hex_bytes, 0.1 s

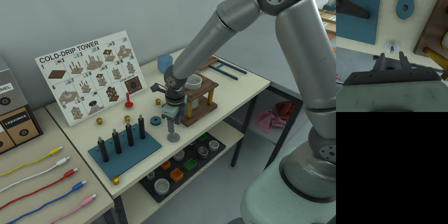R 27 619 619, 0 100 0, 48 0 88, 40. Base. Camera 690, 0 66 75, 100 -1 0

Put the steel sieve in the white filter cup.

803804848800800800A26800800800
